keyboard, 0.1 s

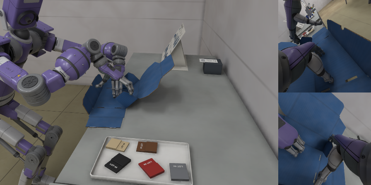R -112 440 980, -7 100 1, 98 7 -19, 96, tips 15 -36 106, 21 130 107, 4 131 108, -12 131 104. L -117 505 1124, 2 100 -1, 1 1 100, 89, tips 15 6 124, 21 -98 126, 3 -97 124, -13 -99 122. Base. Camera 1300, 0 41 91, 100 -1 0

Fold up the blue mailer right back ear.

R> a11 r1 L> x3 thumb 0 -1 0 index 0 1 0
